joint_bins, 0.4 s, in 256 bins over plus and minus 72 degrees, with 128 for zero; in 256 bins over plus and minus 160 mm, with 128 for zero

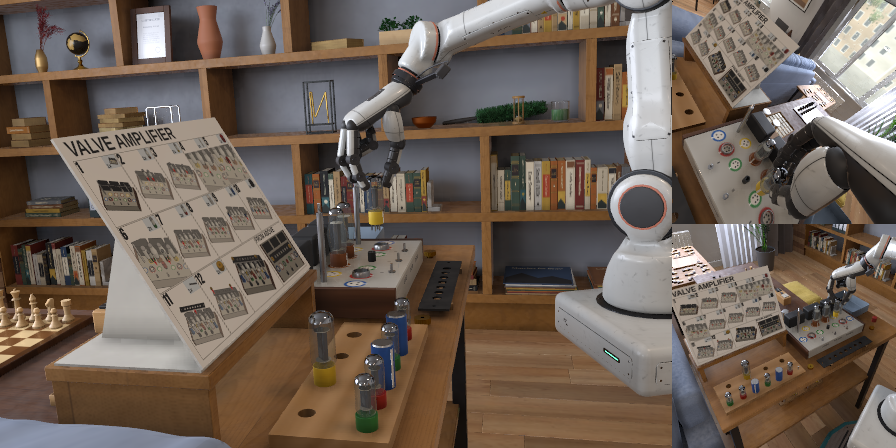R joints 47 -4 109 17 64 -83, 483 -278 998, 1 0 -100, 100 6 1, 23, tips 21 42 176, 34 87 178, 9 86 178, -14 61 79, -31 60 72. Torso joints 377. Base. Camera 700 1028 1178, -10 -98 -20, -99 12 -6

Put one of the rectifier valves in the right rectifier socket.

134 153 102 127 143 107 16 128 128 128 128 128 128 128 128 128 128 128 128 128 128 128 128 128 128 128
